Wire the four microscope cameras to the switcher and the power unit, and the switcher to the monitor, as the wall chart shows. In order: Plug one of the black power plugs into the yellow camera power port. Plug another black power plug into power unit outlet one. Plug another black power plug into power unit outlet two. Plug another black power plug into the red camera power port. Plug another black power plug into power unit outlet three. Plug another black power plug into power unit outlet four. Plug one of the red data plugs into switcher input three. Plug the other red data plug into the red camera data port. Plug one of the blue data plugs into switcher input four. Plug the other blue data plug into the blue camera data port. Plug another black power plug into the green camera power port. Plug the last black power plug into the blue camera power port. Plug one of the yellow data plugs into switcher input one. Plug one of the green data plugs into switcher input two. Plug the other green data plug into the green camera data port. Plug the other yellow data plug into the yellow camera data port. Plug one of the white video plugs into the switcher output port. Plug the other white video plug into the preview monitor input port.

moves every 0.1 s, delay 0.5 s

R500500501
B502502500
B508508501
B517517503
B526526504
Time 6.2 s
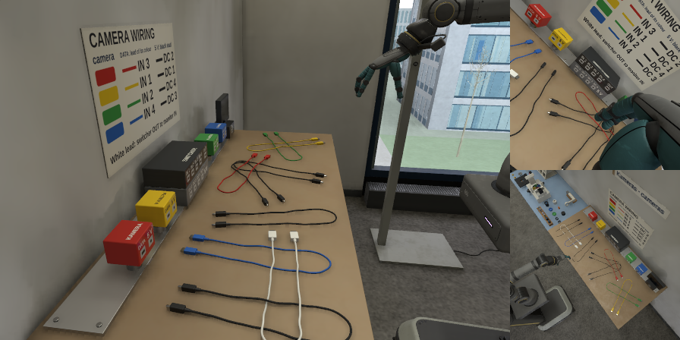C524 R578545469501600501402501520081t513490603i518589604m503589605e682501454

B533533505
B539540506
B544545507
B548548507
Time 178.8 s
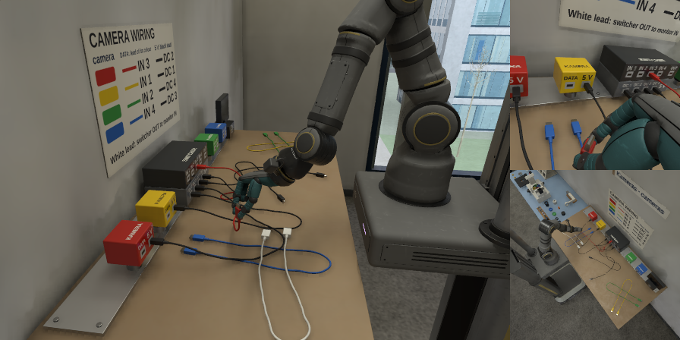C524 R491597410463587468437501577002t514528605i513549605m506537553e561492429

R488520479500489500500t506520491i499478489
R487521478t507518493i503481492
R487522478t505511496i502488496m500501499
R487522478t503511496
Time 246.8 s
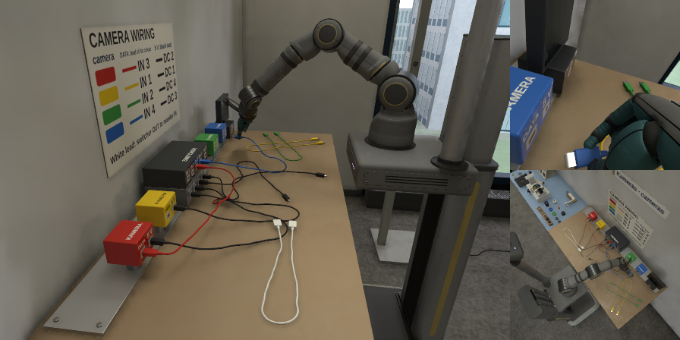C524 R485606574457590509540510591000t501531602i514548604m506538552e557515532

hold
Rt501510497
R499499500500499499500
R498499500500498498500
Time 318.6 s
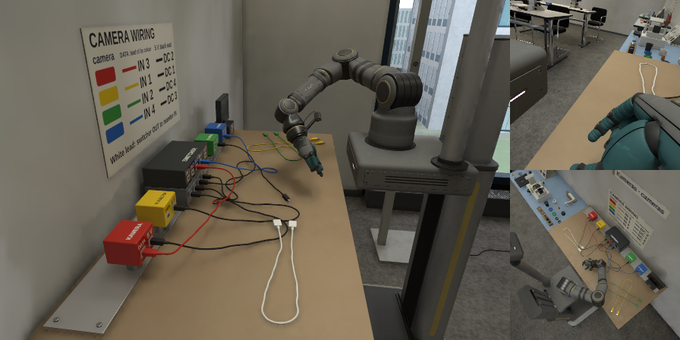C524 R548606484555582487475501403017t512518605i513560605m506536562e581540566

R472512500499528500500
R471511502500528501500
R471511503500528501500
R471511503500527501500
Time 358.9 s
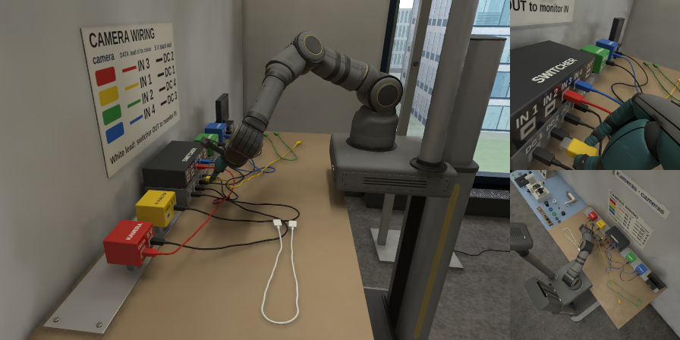C524 R471601466449586510514497599005t513527604i513551606m506538552e532525489

hold
hold
hold
hold
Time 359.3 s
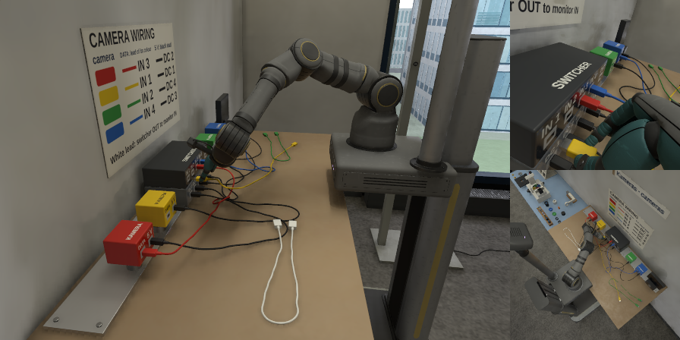C524 R465601467450586510514497599005t513527604i513551606m506538552e531528488

hold
hold
hold
Rt501510498i502488496
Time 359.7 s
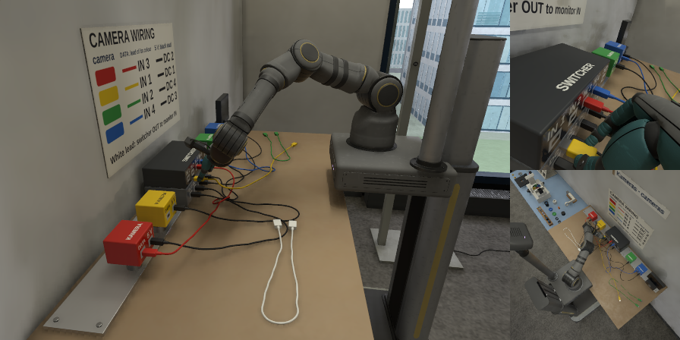C524 R465601467450586510514497599005t513527604i513551606m506538552e531528488

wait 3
R500500501499500502500
R499500501498501504500
R499500501497501505500
R498499501497501504500
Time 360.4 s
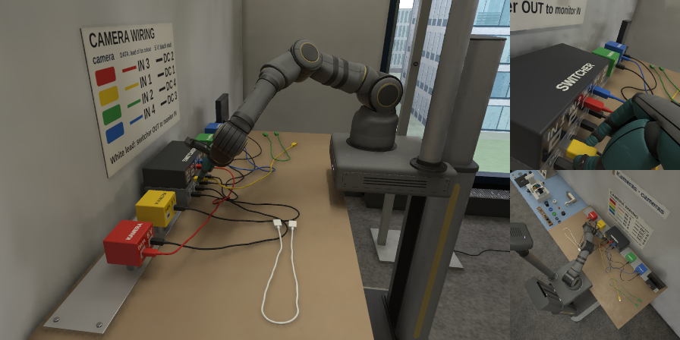C524 R465601467450586510514497599005t513527604i513551605m506538552e531528488

R498499501
R497499501
R496499502
R496499502
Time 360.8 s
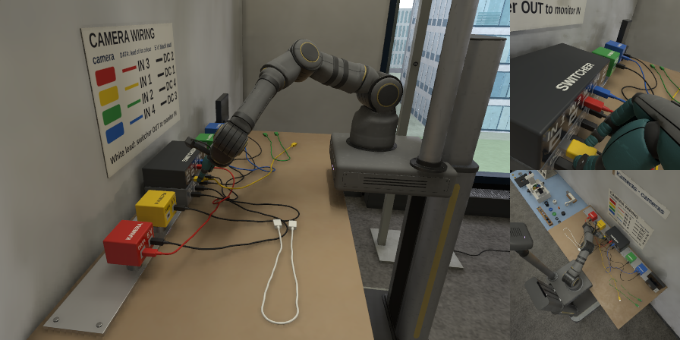C524 R465601467449585509515498599005t513527605i513551605m506538552e531528488

R496499502
R496500501
R496500501
hold
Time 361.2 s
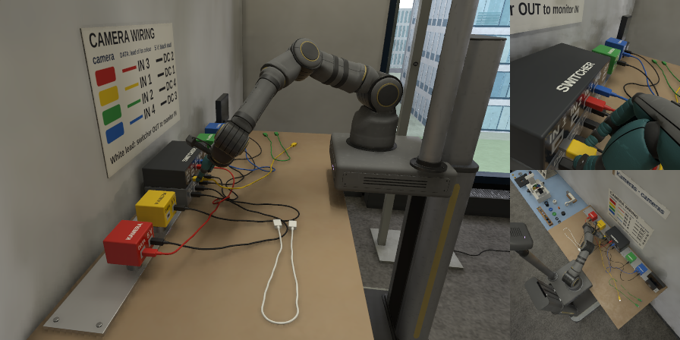C524 R464601467446584508515501599005t513527605i513551605m506538552e531527489

Rt502512496i502487495
Rt503515495i503485494
Rt503517494i503483493
Rt503519493i503481492
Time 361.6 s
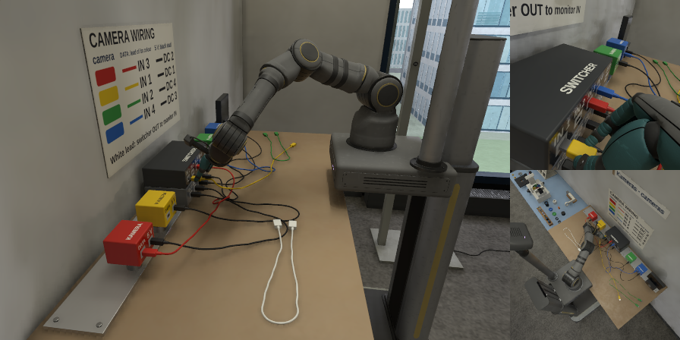C524 R463601467446584508515501599005t513527605i513551605m506538552e531528489

Rt504521492i504479491
Rt504523490i504477489
R498499501i503476489
Ri505477489
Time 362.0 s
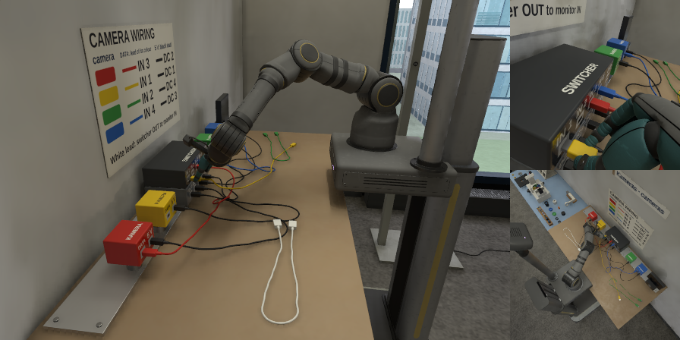C524 R462601467446584508515501599005t513527604i513550605m506538552e531528489

Rt504524489i505475488
R498500501t504526489i505474487
R497501501500501500500t504526488
R496501500t505526488
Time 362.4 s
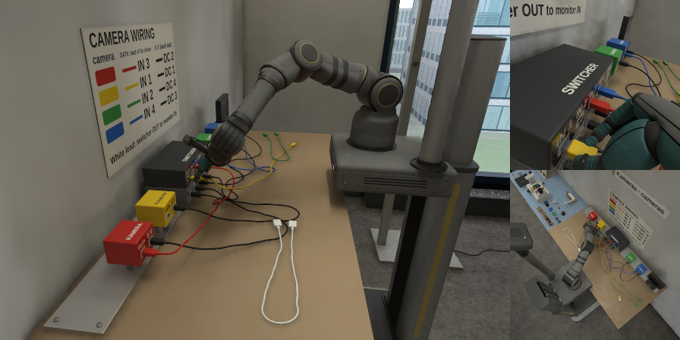C524 R462601467446584508515501599004t513528604i513550605m506538552e531528489

R495501500500502500500
R493501500
R492501500500502501500
R491501501
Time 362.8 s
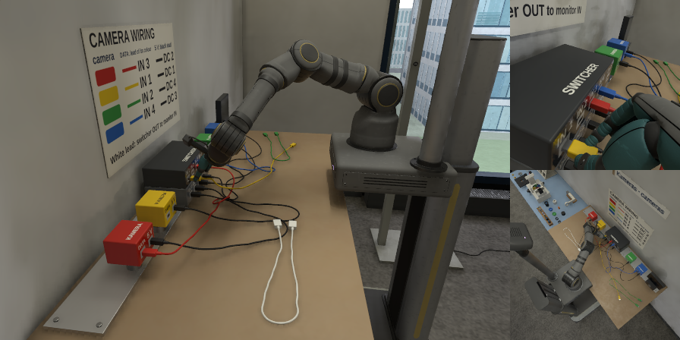C524 R462601467446584508515501599004t513528604i513550605m506538552e531529488

R490501501
R489500502
R489501502
hold
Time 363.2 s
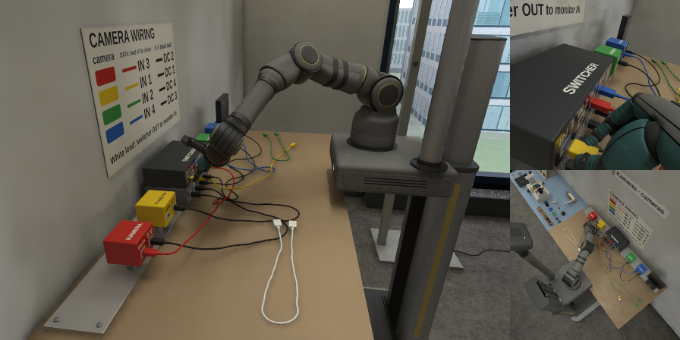C524 R462601467447584509517501599003t513529604i513551605m506538552e530530487

hold
hold
Rt508524489i506472486
hold
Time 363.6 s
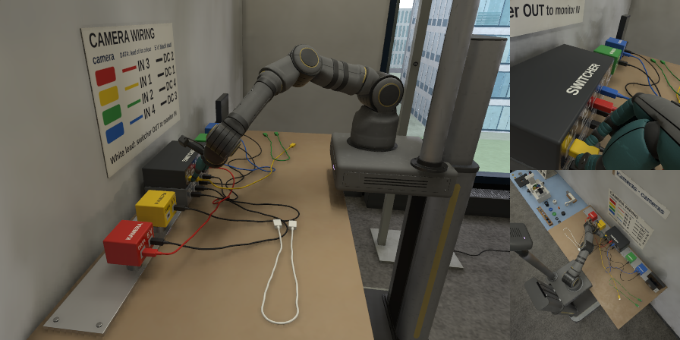C524 R460601467447584510519501598003t512529604i513551605m506538552e530531487

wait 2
R496501502500497500500
R498501502500495500500
R499500502500494500500
R500500502500493500500
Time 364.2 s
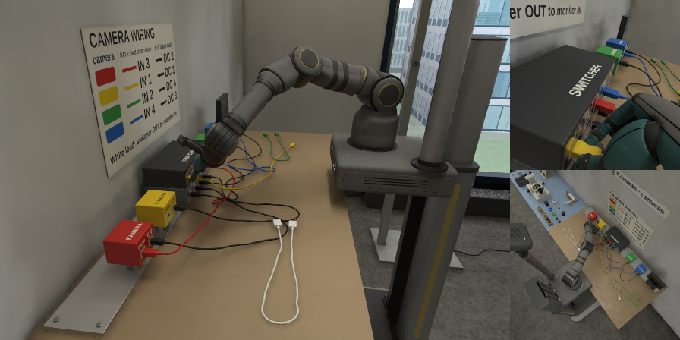C524 R460601467446584509518501598003t511530603i513551605m506538552e530532486

R501500502499494500500
R502499503499494500500
R502499503499495500500
R502499502500495500500
hold
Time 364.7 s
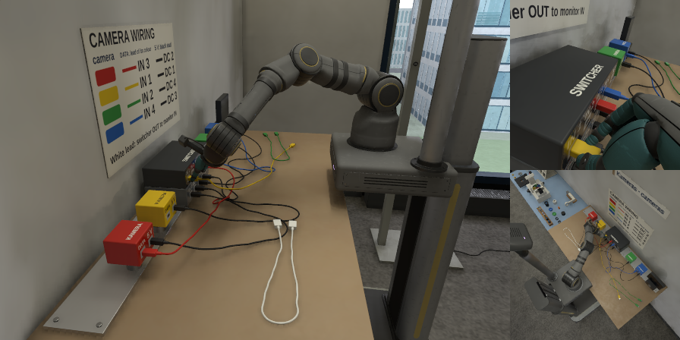C524 R460601467446584507514500599003t512529604i513551605m506538552e530529488

hold
hold
hold
hold
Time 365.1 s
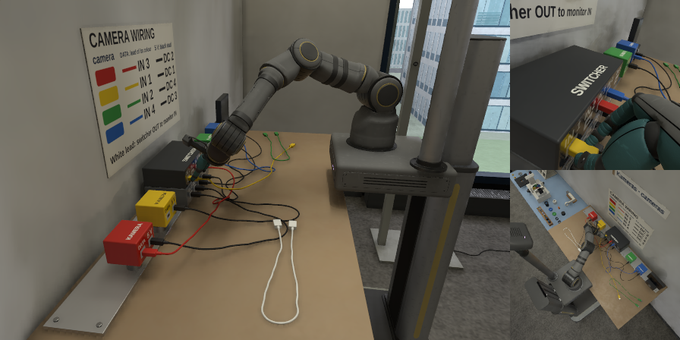C524 R460601467446584503508501600003t515529604i513551605m506538552e531527490

hold
Rt502513496i503485495
Rt499500500i500499500
Rt500499500i500501500
Rt500499500i499501500
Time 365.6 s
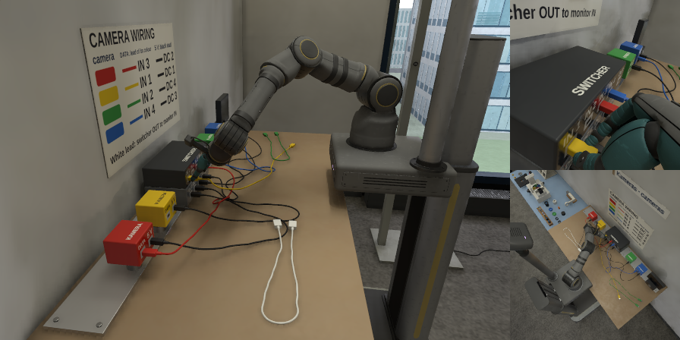C524 R461601467446584503506501600005t515527604i514551606m506538552e531526491

Rt500499499i499502499
Rt500498499i499502499
Rt499493500i500507500m500499504
Ri500506500m500499503
Rt498496501i500504500m500500505
Rm499500505
Rm499500505
Rm500500502
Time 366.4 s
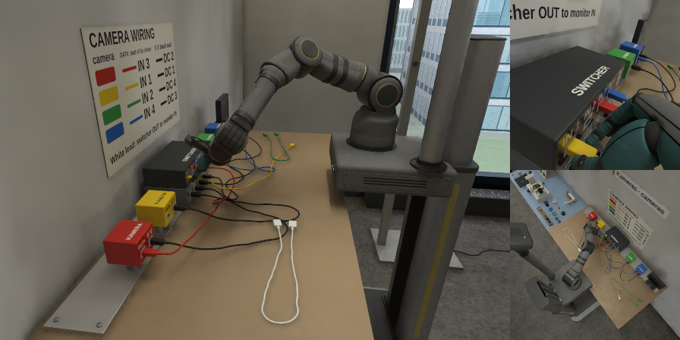C524 R461601467446584503506501600009t515525604i513554605m506538552e531526491

Rm500500502
hold
hold
Rm500500501
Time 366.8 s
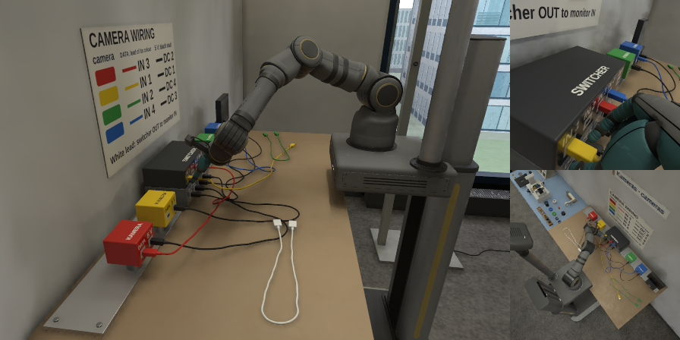C524 R461601467446584502506501600016t513520605i513559605m505537558e531526491

Rm500500501
R500499502
Rm500500501
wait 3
R507493500t500498500i500502500
R515486501500501500500
R526479509500505501500i500501500
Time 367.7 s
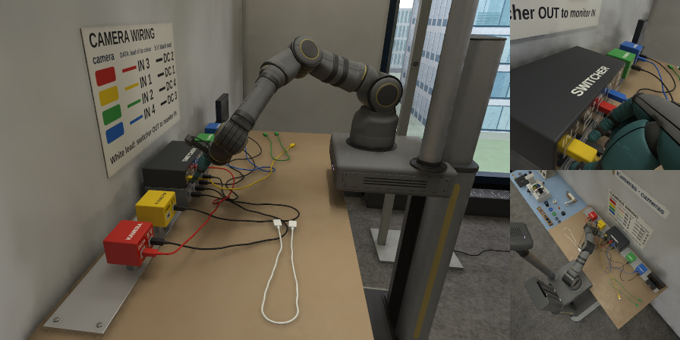C524 R461601467446584502506501600016t513520605i513560605m505537562e531526491

R535475520500510501500
R541475533500516502500
R543478543500520502500e516470525
R539484552500521501500
R534491559500520501500
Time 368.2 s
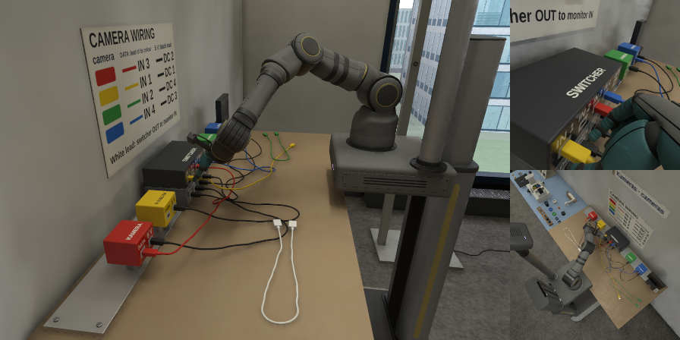C524 R464598468446584503507501600018t513518605i513561605m505537562e532522492

R529497564500519500500
R527501566500518500500
R525503567500517499500
R524503567500516499500
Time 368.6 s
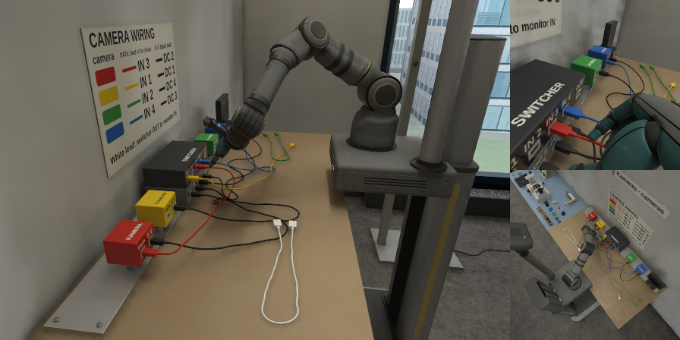C524 R476591479445583512524502597019t513518605i513561605m505537562e537513499

R523503567500516499500
R523503567500516499500
R523503567500516500500e515490524
R523503566500516500500
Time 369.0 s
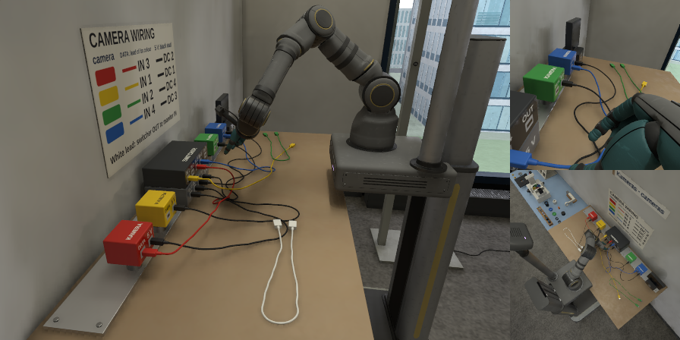C524 R485591498448582522542502591019t513518605i513561605m505537562e542507507

R523503567501516500500
R523503567501516499500
R523502567500516499500
R523502567500516500500
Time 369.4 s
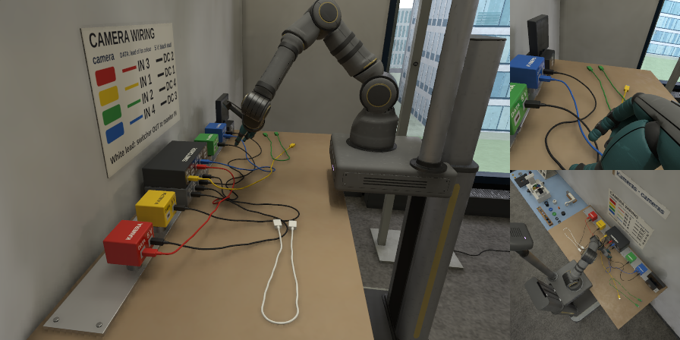C524 R492591516452583529554502584019t513518605i513561605m505537562e546503512

R521504567500516500500
R518508568500515500500
R515511568500514500500
R512513569500514500500
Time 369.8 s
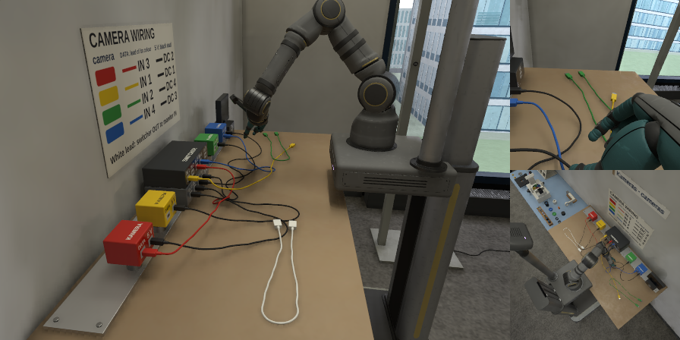C524 R500593539458583538569501572019t513518605i513561605m505537562e552500521

R511514568500513500500e498518528
R510515568500513500500
R510515568501513500500
R510515568501513500500
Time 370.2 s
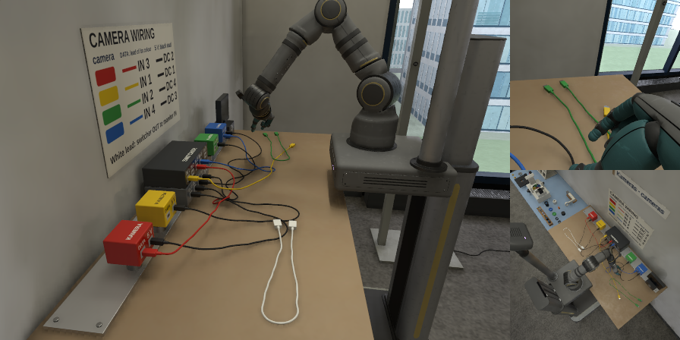C524 R506595559465583544580502560019t513518605i513561605m505537562e554501527

R510515568501513500500
R510516568500513500500
R509520566500512500500
R508526563500510500500
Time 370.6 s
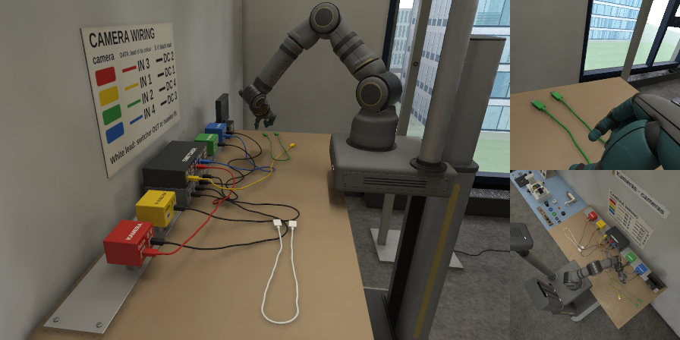C524 R510599580472583548588502548019t513518605i513561605m505537562e553506535

R506530555501508500500
R504530548501506500500
R502526536501504501500
R501519526500503501500
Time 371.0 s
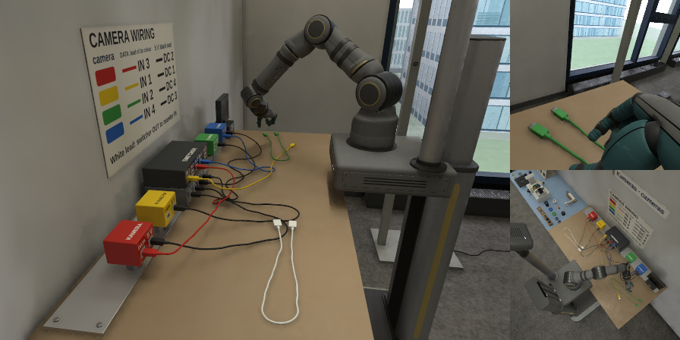C524 R512603598478583551593501537019t513518605i513561605m505537562e552513541

R500512515
hold
hold
hold
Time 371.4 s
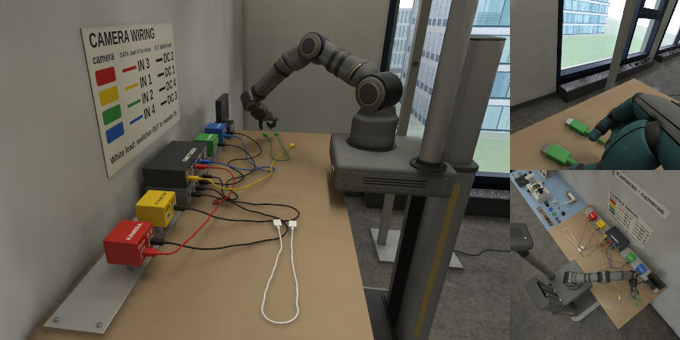C524 R515613617484583553596501528019t513518605i513561605m505537562e549529550

hold
hold
hold
hold
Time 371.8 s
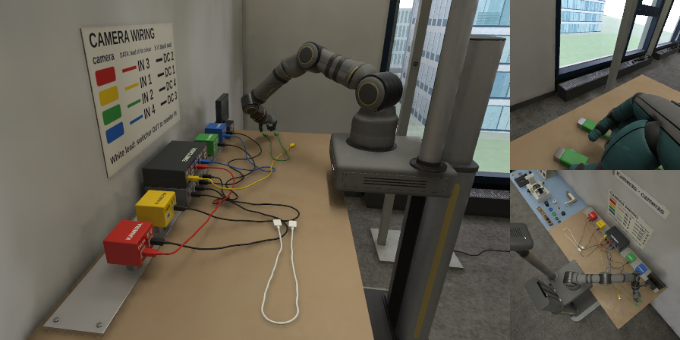C524 R515616620484583554596502526019t513518605i513561605m505537562e549533551

R499500499
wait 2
R500504502501500500500
R500509504
R500512505
R499512504
R500510502
R500508501
R500505501
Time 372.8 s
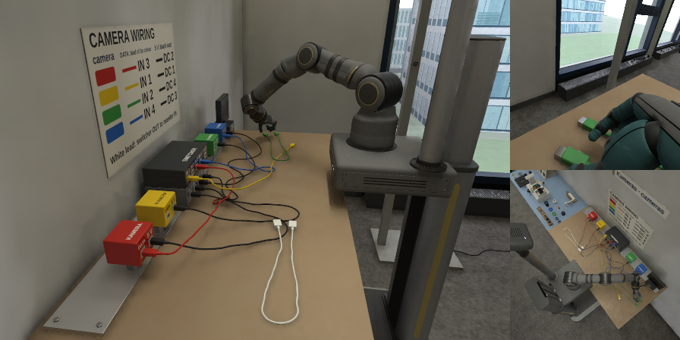C524 R515617620484583554596502526019t513518605i513561605m505537562e549533551

hold
hold
hold
Rt499504500i500498500
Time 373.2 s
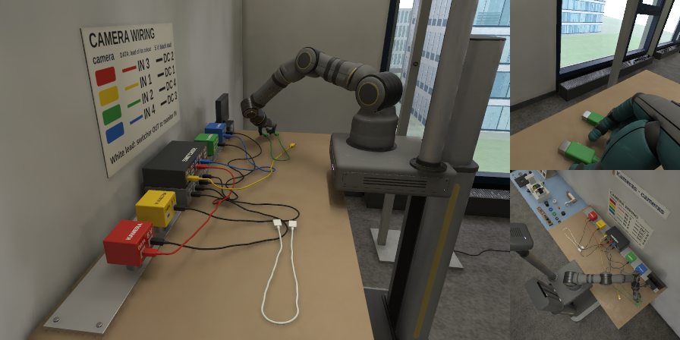C524 R514621622484582554596502526019t513518605i513561605m505537562e548537552

Rt499506500i500495500
hold
Rt499506500i500495500
Rt499505500i500495500
Rt499506500i500495500
Rt499506499i500495500
Rt498506499i500495500
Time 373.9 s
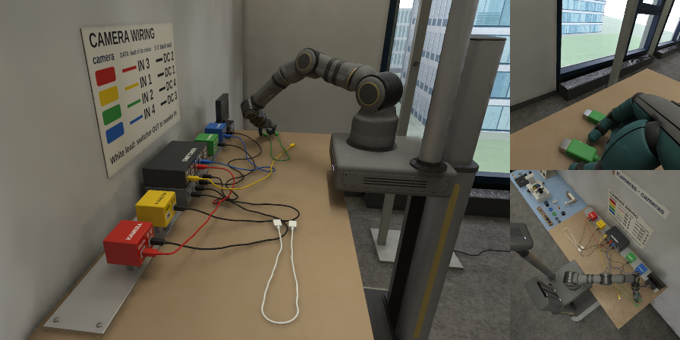C524 R514621622484582554596502527015t514521605i513559605m505537562e548538552

Rt499502499i500498499
Rt500510497i501490497m500500499
Rt501519492i503481492m500500497
Rt502525489i504476489
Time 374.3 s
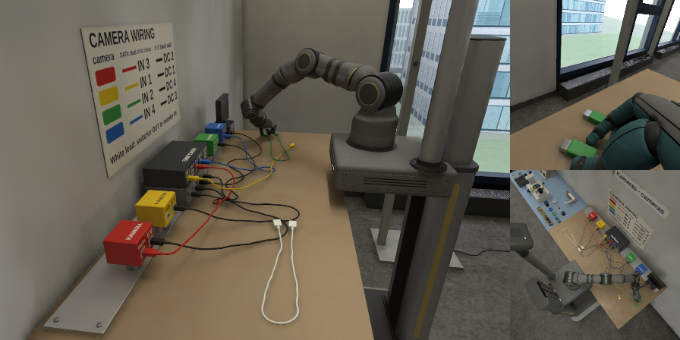C524 R514621622484582555596502526008t514525605i513554606m505537562e548538552

Rm500500497
R500500499m500500497
R499495498t502522490
R499488496500499499500t502522491m500500497
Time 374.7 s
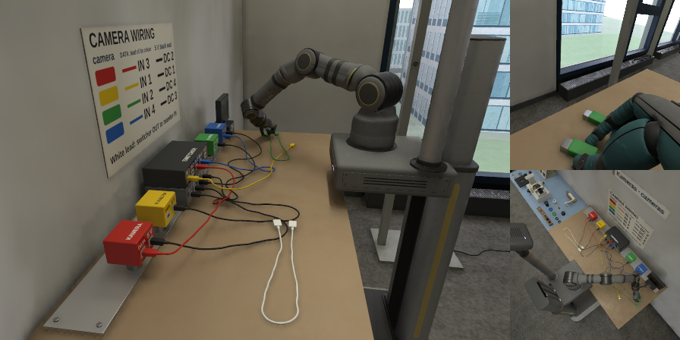C524 R514621622484582555596501526004t514528605i513552605m505537562e548538552

R496481491500494499500t502516494i500483493
R494477485500489499500t503509497i499489496m500500498
R492477479500483500500m500500498
R491478474500479500500t503511496i502488496m500500498
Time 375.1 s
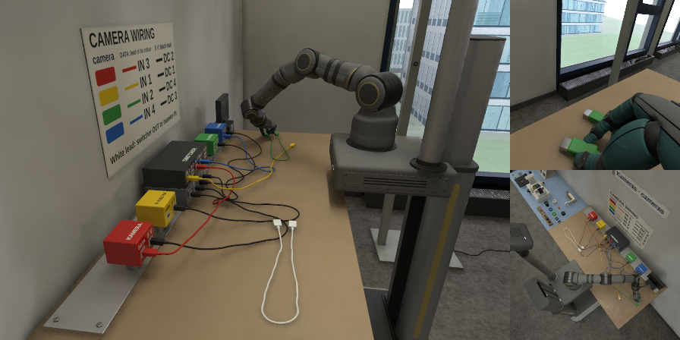C524 R514621622484582554596502526002t514530604i516552605m505537558e548537552

R491479472499476500500t502514495i502486495
R492480469499475500500t501517494i502484494m500501499
R492483466499476500500t501519493i503481493
R493485462499477500500t502521492i504479491
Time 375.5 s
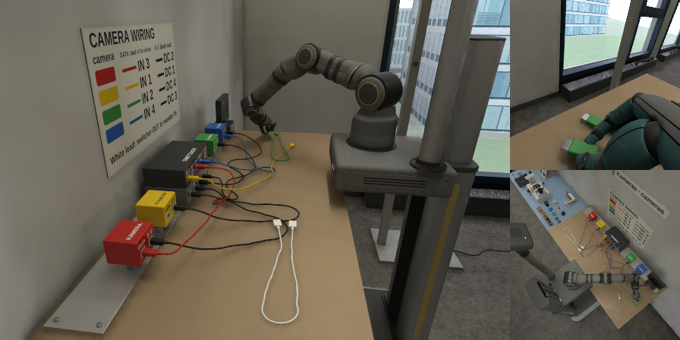C524 R513616619481582553595501533004t514529604i513552605m505537555e549529550

R493487458499478500500t502523491i505477490e512470483
R493488454499479499500e512472482
R493489453500479499500e511475482
R493490452500480500500t501522490
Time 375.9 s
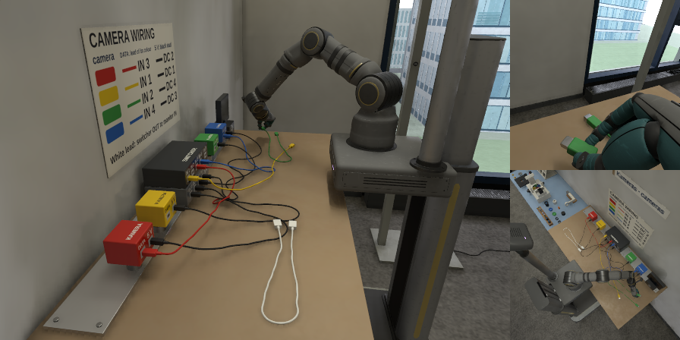C524 R510609611468582547584501555003t515529604i513552605m505538553e553517545

R493491452500483500500
R493492451499486500500
R493494450t501520492i504479491
R492496449500495500500t500513495i503485494m500500499
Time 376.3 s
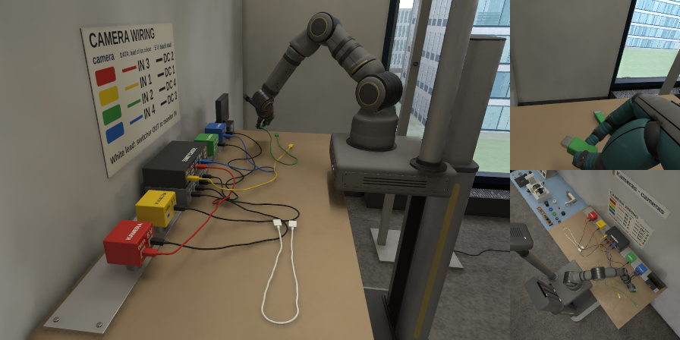C524 R507605598459583538569501573003t515530604i513552605m505538553e556508540

R492498449500498500500t499509497i502489496
R492498449
R493499450
R493498450
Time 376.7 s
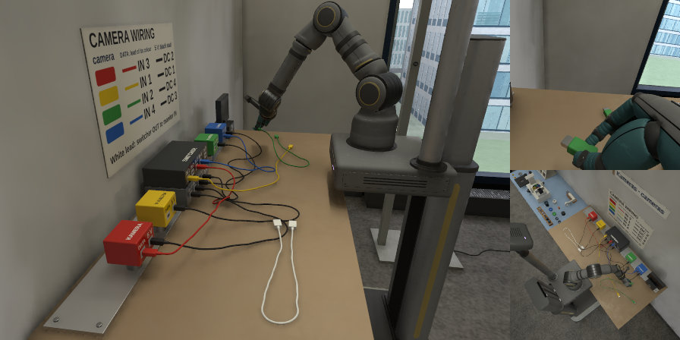C524 R505603583452583530554501584003t515530604i513552605m505538553e558502534

R493499450
R493498450e490502488
R492499450e489504489
R493499450
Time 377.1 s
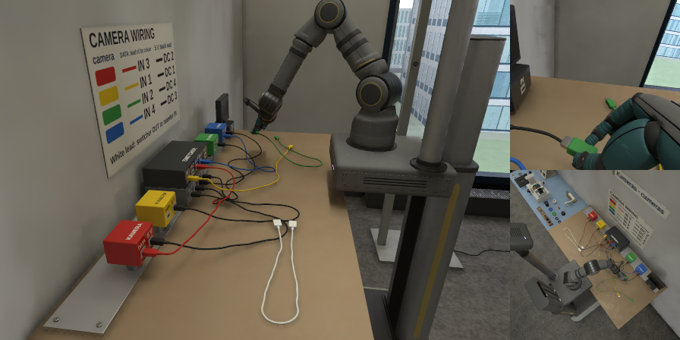C524 R502602567451583528552501586004t514528604i513552605m505538552e556501528

R493498451500499500500
R493498450500497500500
R493497450500496500500
R493497450500495500500
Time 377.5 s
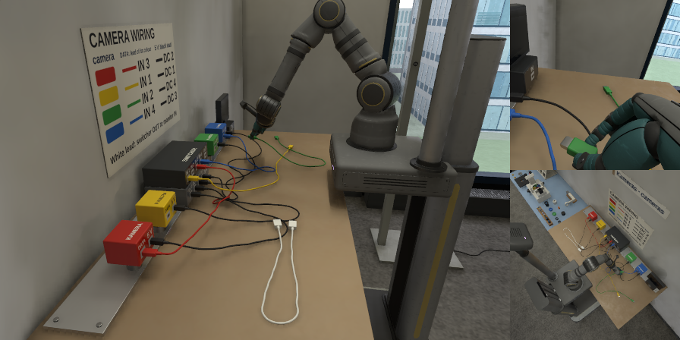C524 R500601552451583528552501585004t514528604i513552605m505538552e553501524

R493497450499494500500
R493497451499493500500
R493497451500493499500
R493496451500493499500
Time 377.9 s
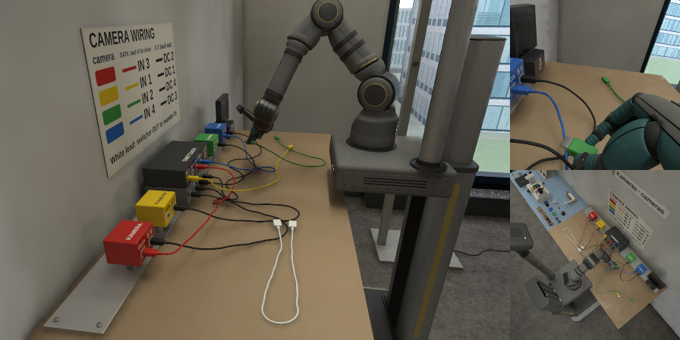C524 R498601538451583528551501586004t514528604i513552605m505538552e550502521

R493496451500494500500
R493496451500494500500e488509484
R493497451499494500500e488510484
R492497450499493500500e488511483
